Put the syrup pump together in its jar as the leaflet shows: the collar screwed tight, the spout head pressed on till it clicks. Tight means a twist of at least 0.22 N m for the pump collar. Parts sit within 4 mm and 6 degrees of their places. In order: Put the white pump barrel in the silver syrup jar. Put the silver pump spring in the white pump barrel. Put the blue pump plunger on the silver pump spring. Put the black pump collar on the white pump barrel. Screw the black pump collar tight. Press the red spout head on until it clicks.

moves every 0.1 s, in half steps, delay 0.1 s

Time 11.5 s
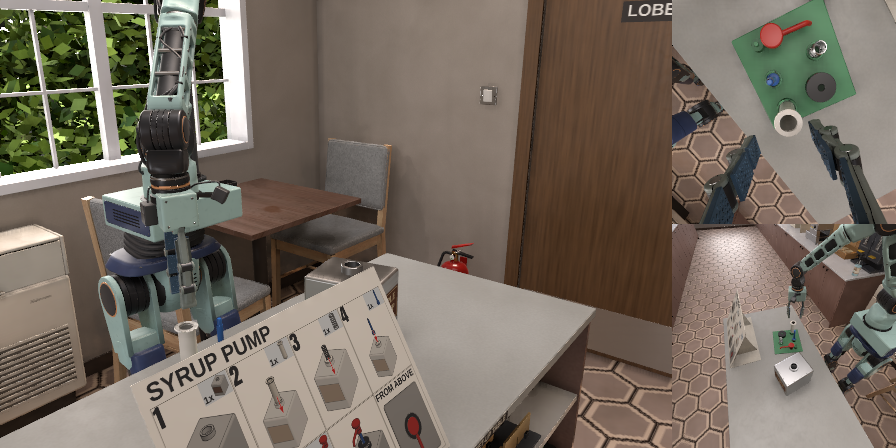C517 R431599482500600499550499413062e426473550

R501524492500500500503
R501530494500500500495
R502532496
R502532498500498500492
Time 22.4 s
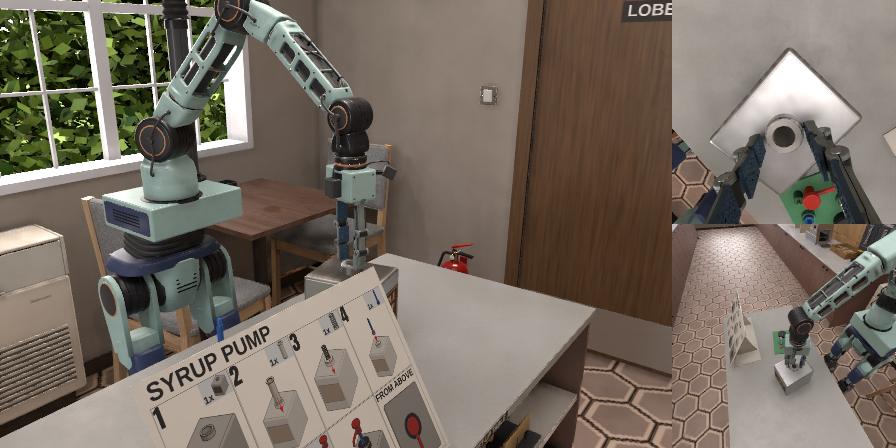C517 R507599524500600499550499414050e452478570

R498480498
R499470496
R497468494
R491478491
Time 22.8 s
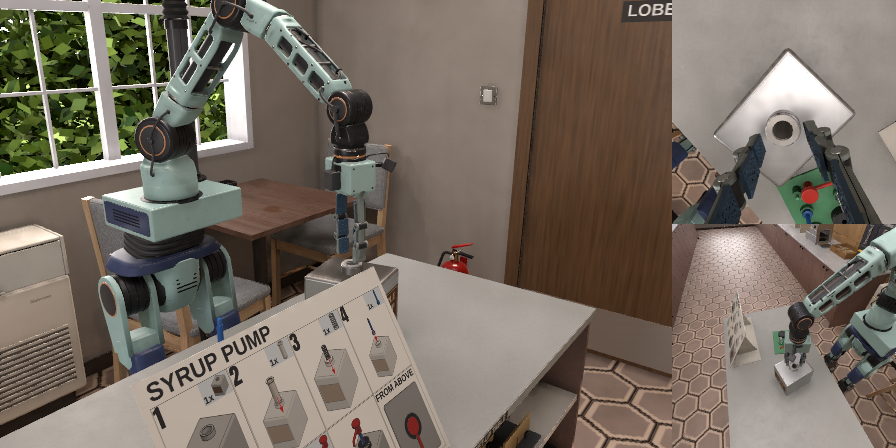C517 R507594523500600499550499414050e450477571

R486490484
R477498475
R468502468500502500503
R459504457
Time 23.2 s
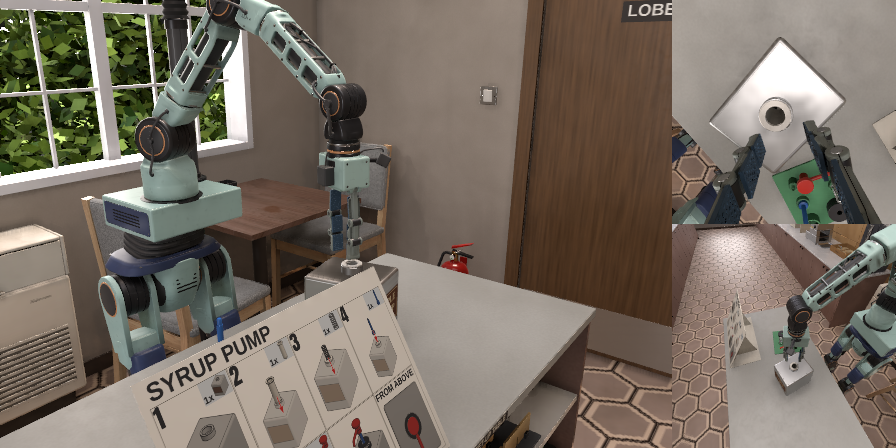C517 R503592519500600499550499414050e448476570

R452506448500500502495
R447506441
R443506438500500500491
R443506436
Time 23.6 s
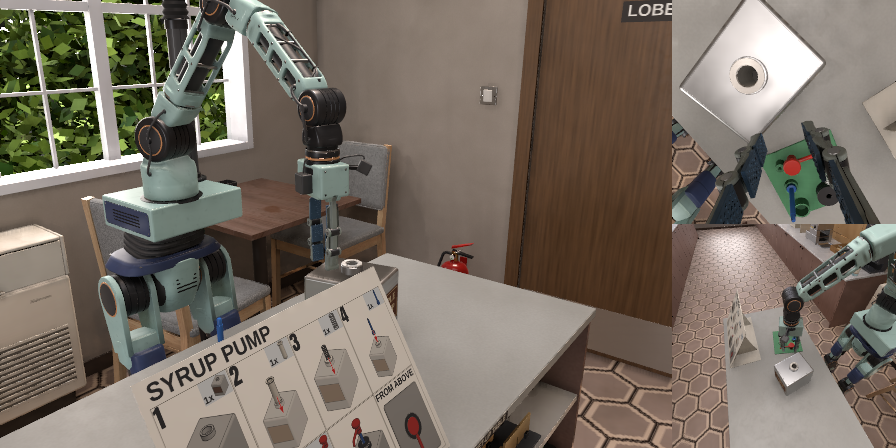C517 R490593505500600499550499413044e444476563

R445508437
R445516441
R444524447500500500496
R446530449
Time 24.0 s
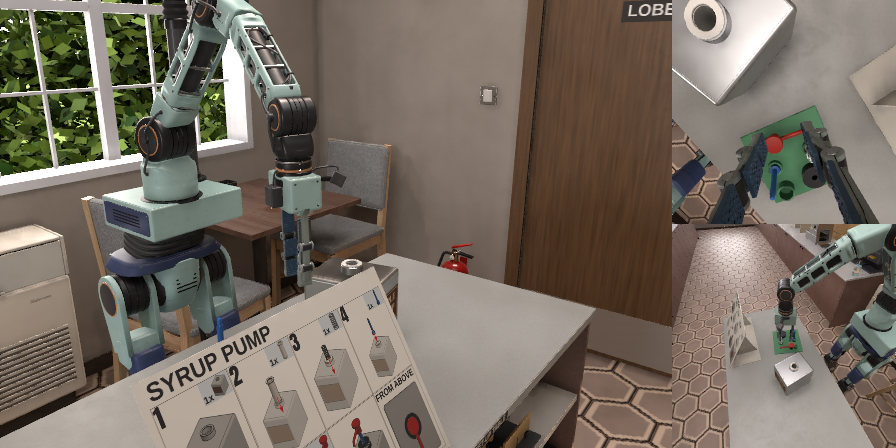C517 R480596494500600499550500413042e442477557

R450536449
R454542450
R455546454
R465546461
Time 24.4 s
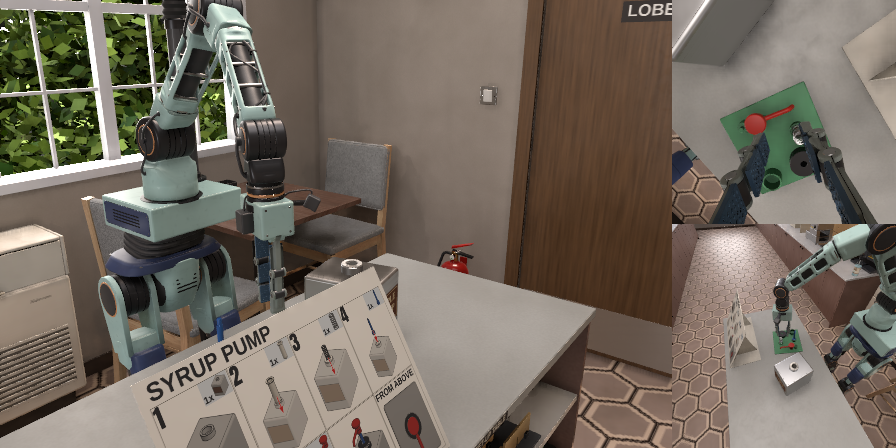C517 R469604483500600500550500413040e441481548

R472546468498500500503
R477552473498500500503
R483556478498500500496
R490554487
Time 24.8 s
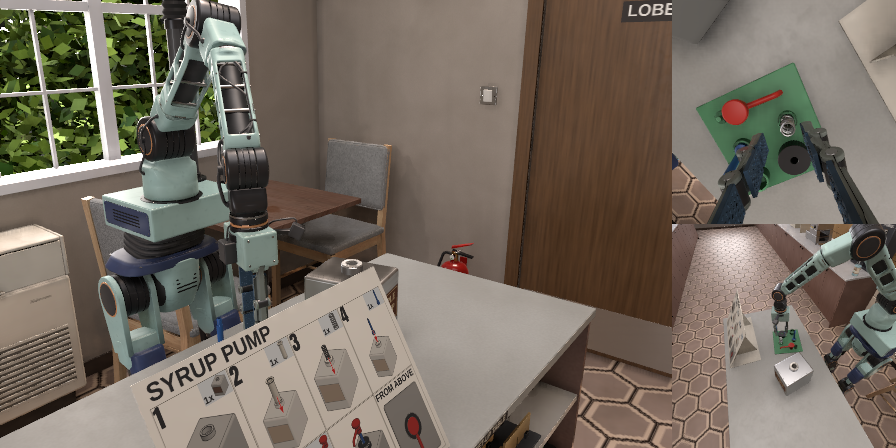C517 R463615476500600499550500413041e441487540

R497550494
R498542500
R498534502
R500526502
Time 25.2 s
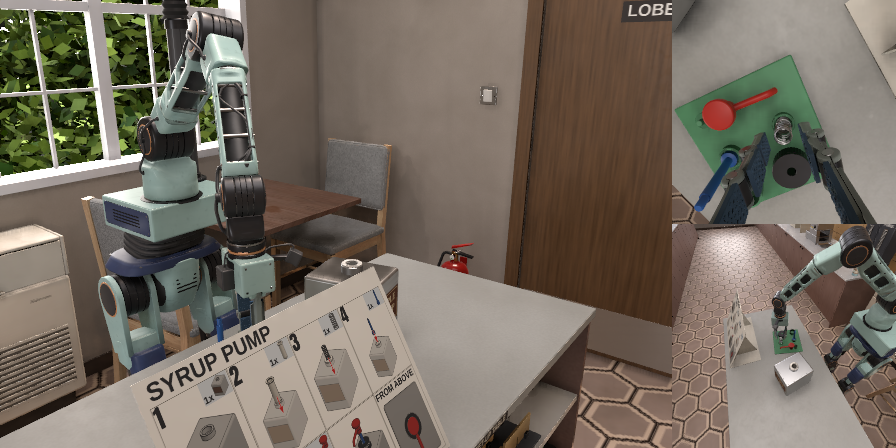C517 R462626475500600499550499413038e443493535

R502520500
R502510500500500500500
hold
hold
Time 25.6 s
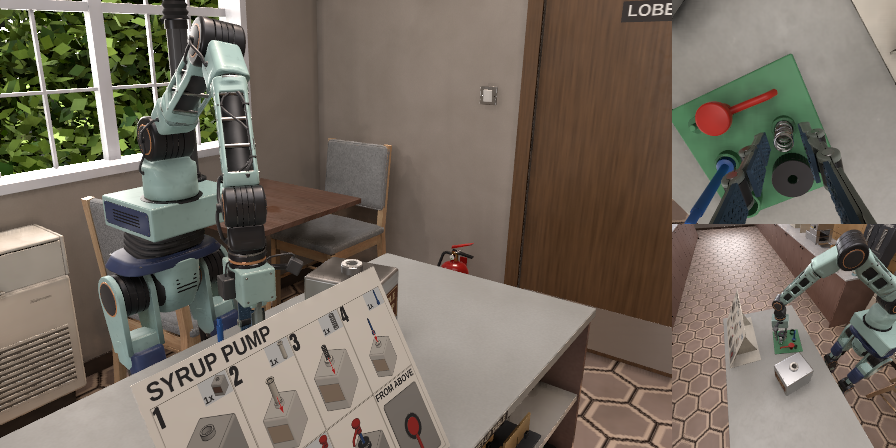C517 R462629475500600499550499413038e444496533

R500500500500500500479
hold
hold
hold
hold
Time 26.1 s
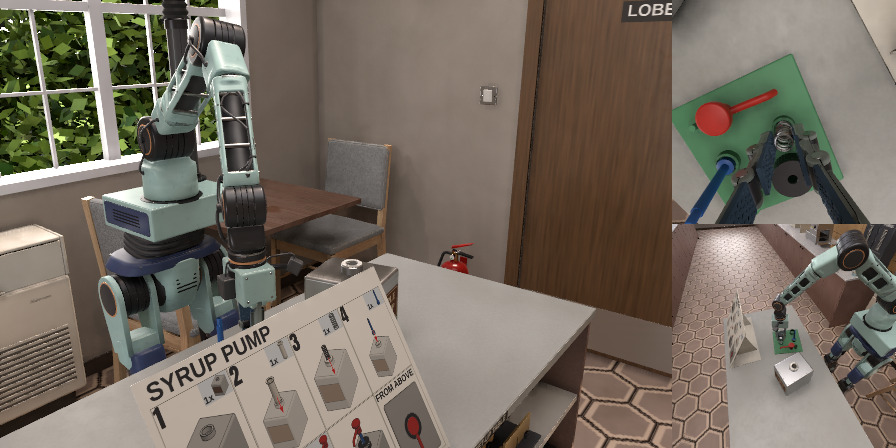C517 R462629475500600499550499413022e444496533

hold
R500500500500500500493
R500500500500500500504
hold
hold
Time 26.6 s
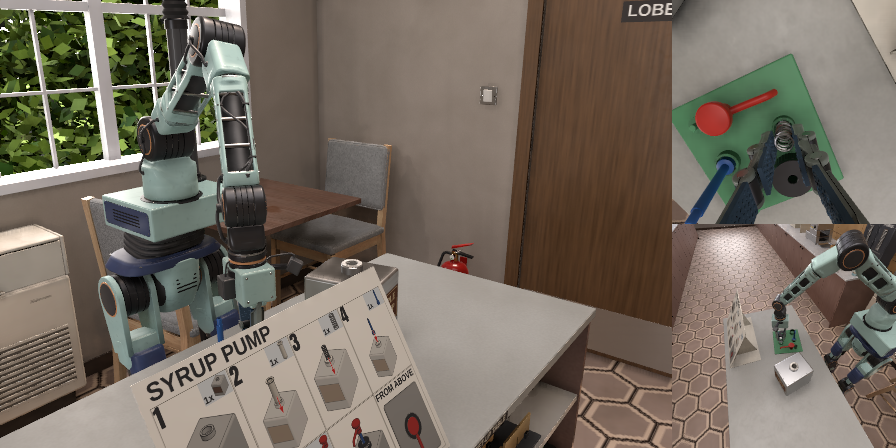C517 R462629475500600499550499413021e444496533

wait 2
R500492502
R502484502
R502476500
R500470500
R500464500
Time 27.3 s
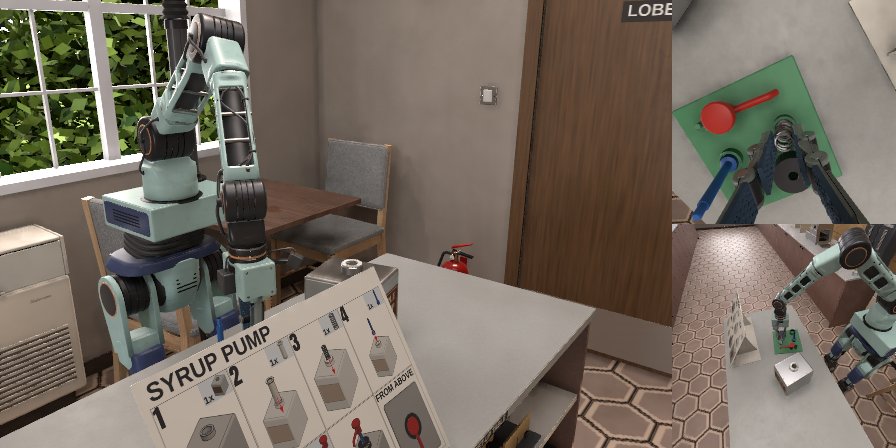C517 R462626475500600499550499413021e444494535

R502460502
R505452505
R511448509
R516444516
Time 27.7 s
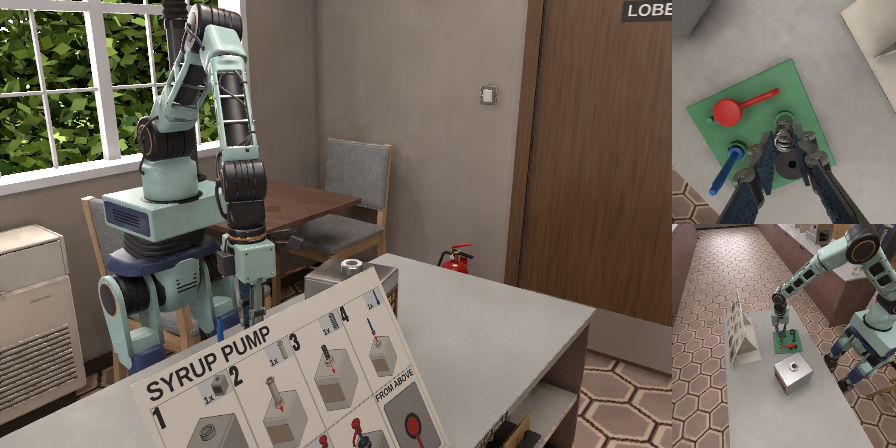C517 R463616476500600499550499413021e442487540

R520442521
R519444523
R523446527
R528448532
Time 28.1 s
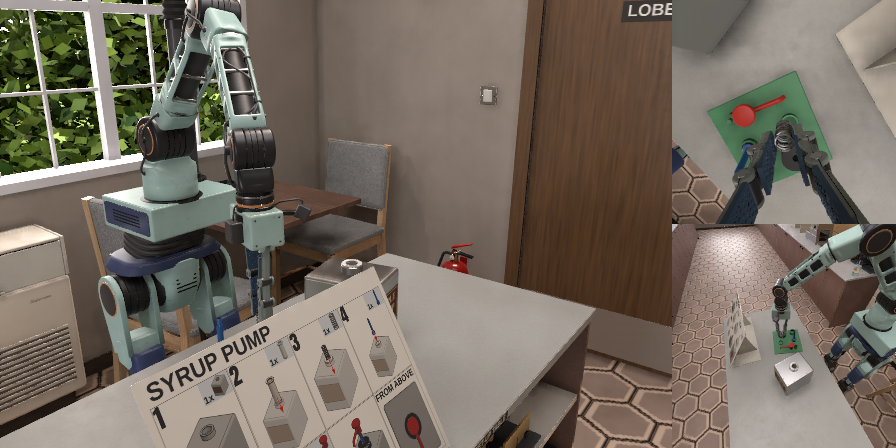C517 R467603480500600499550499413021e440481548

R536448537
R539448543
R542450548
R546454550
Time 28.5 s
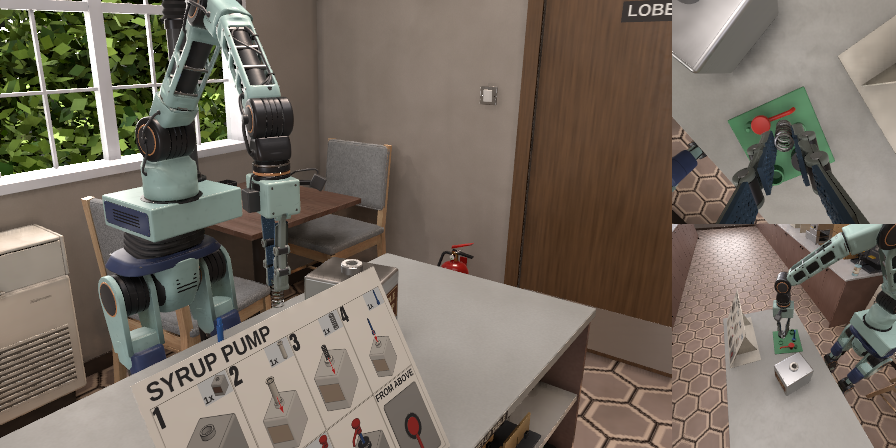C517 R474593488500600499550499413021e440477555

R548460550
R548468550
R548478550
R548486548
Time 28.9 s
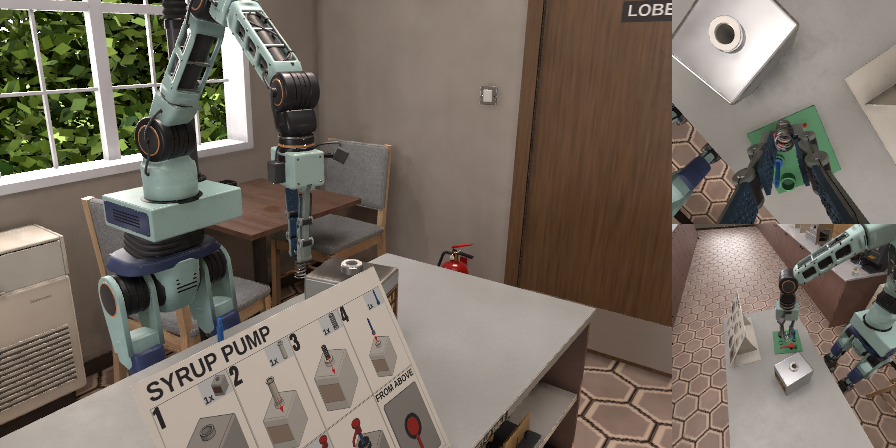C517 R484585499500600499550499413021e440473563

R550490551
R548490550
R548490548
R543494544
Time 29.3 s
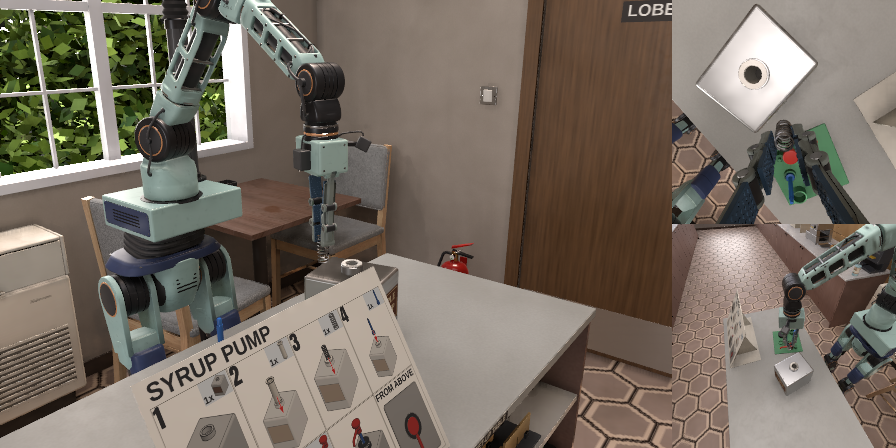C517 R494582510500600499550499413021e442472568

R537496541
R532498534
R527502530
R521512523
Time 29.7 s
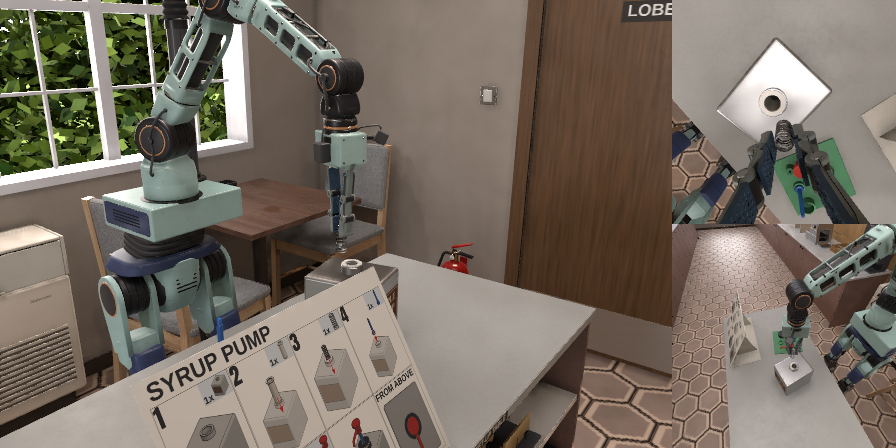C517 R503581519500600499550499413021e444473572

R518520518
R514520514
R509516509
R503508504
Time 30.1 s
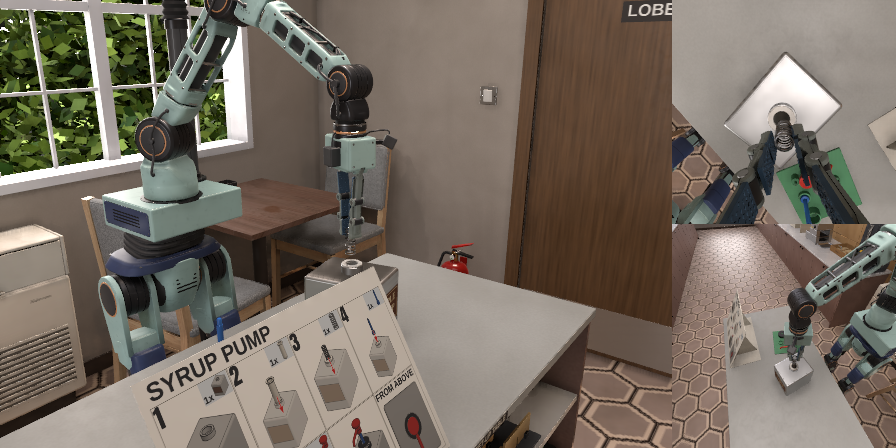C517 R507584523500600499550499413021e446474573

hold
R500500500
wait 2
R500504500
R500510502
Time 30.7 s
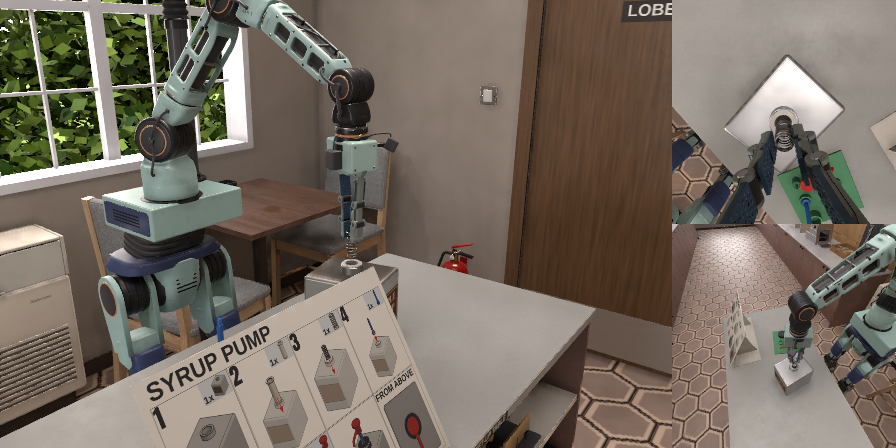C517 R507585523500600499550499413021e447474573

R500514502e501502492
R500516502
R500518500
R500520502
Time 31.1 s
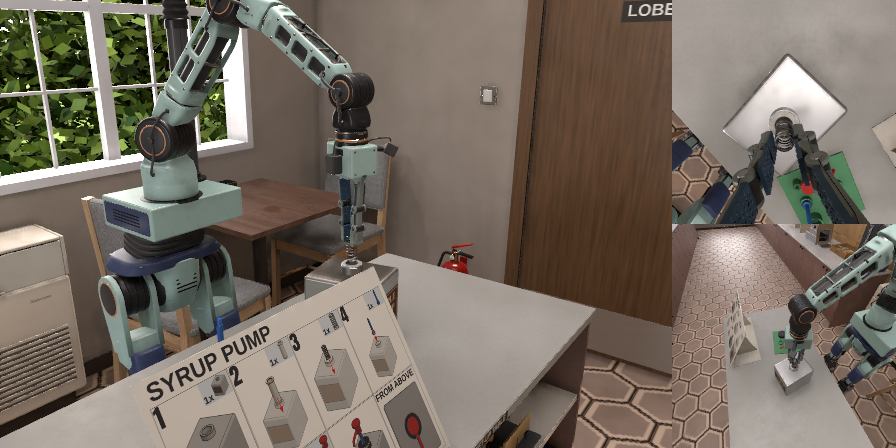C517 R507588524500600499550499413021e447475572

R500520502
R498522502
R498522500
R500520498
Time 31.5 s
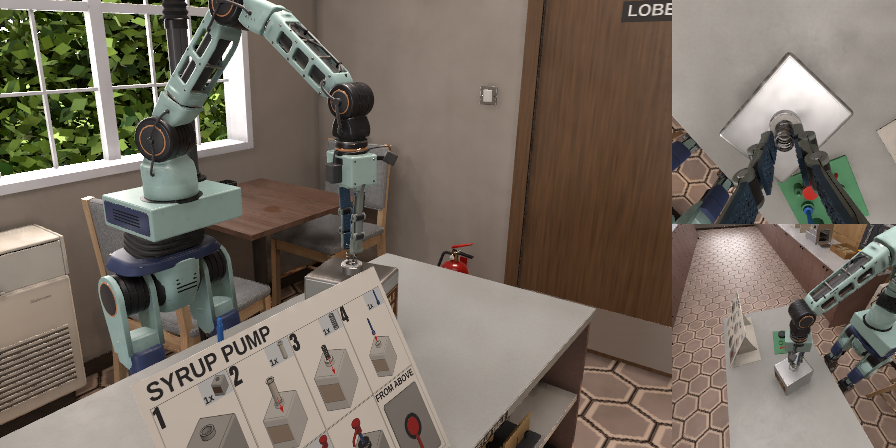C517 R507593524500600499550499413021e449476571

R502518500
R502516500
R500514500
R500512498
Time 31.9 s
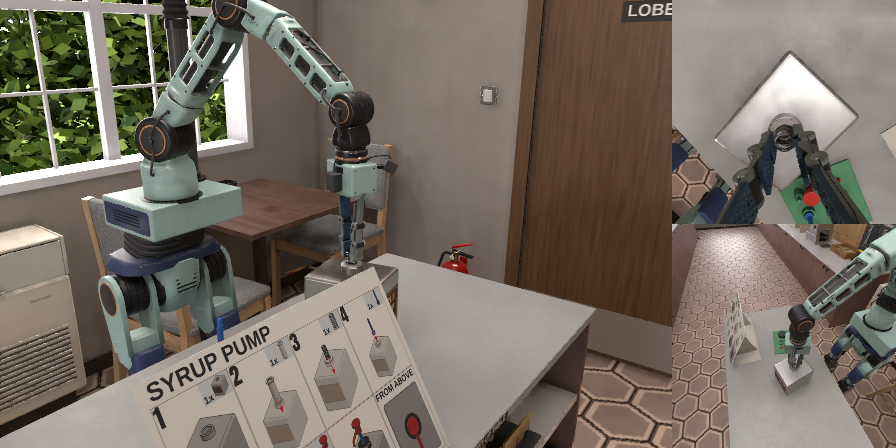C517 R507597524500600499550499413021e451478570

R500508498
hold
hold
hold
R500500500500500500514
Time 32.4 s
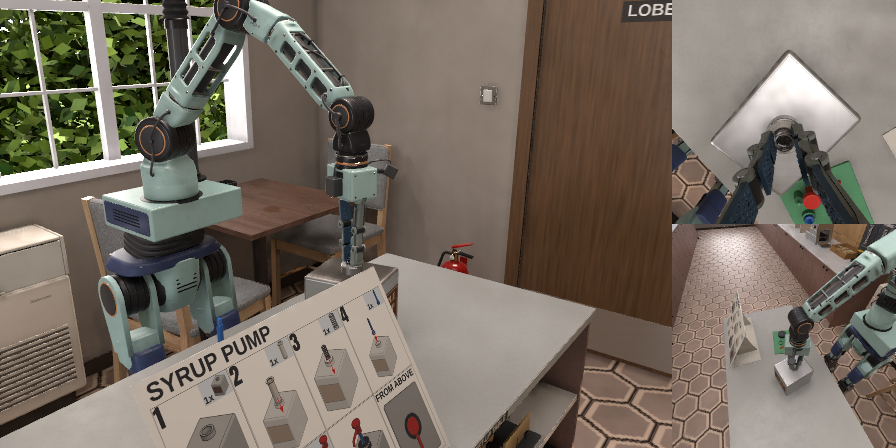C517 R507598524500600499550499413021e452478570

R500500500500500500508
hold
hold
hold
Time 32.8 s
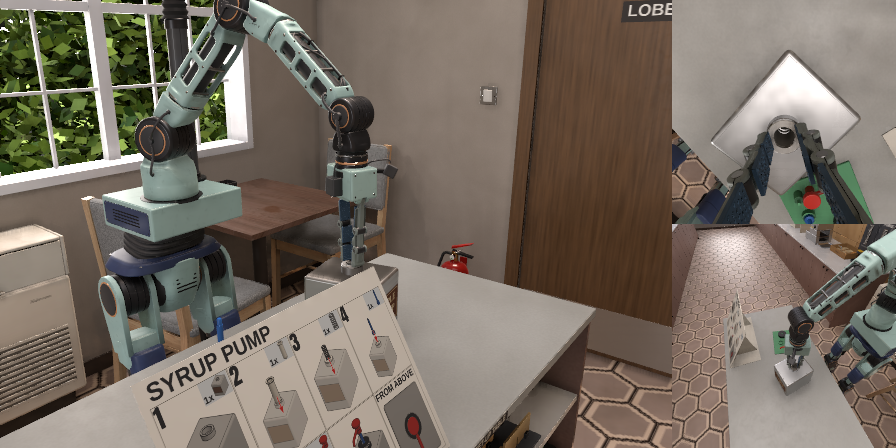C517 R507598524500600499550499413030e451478570

hold
R498490500
R496482500
R492474497
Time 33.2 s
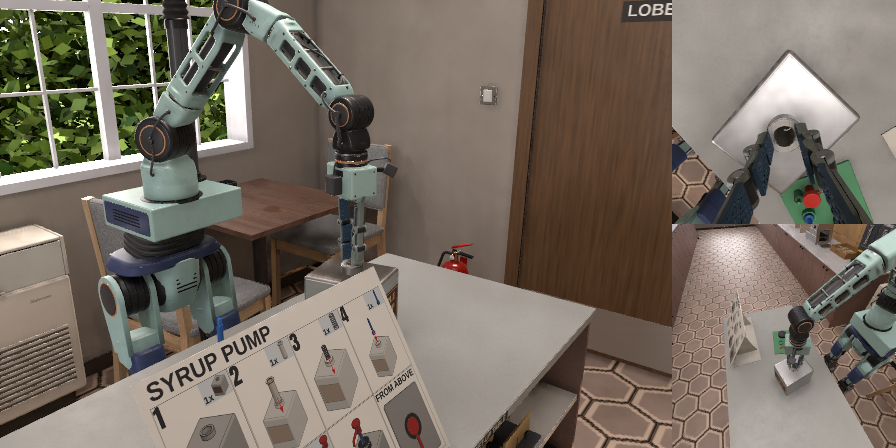C517 R507597524500600499550499413030e451478570

R487474494
R481484490
R476496485
R468502480
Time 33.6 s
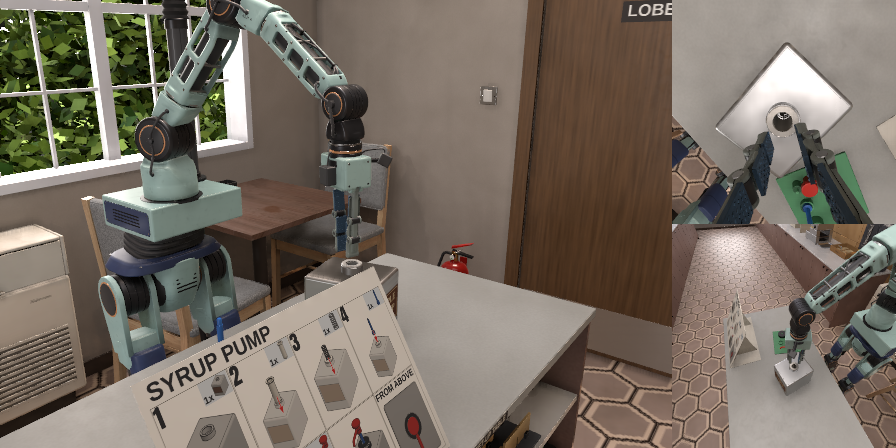C517 R504593522500600499550499413030e448475571

R459502477
R445502473
R438502468
R430504463
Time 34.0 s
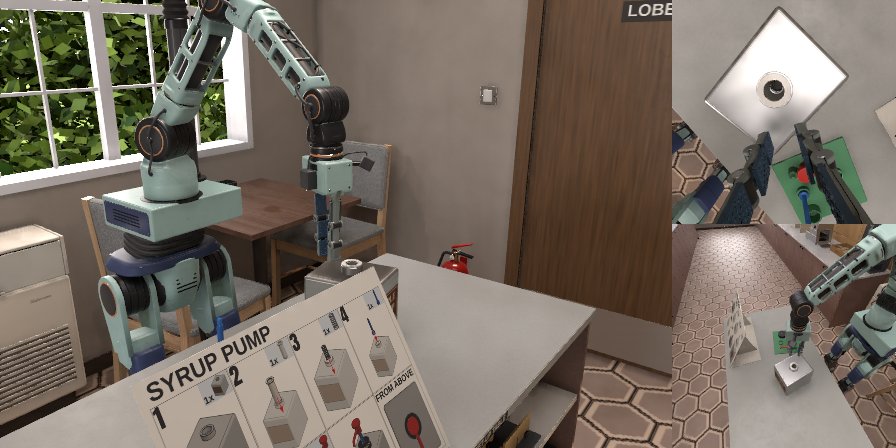C517 R494593517500600499550499413030e444473569

R426506461
R422508460
R426508461
R428510463
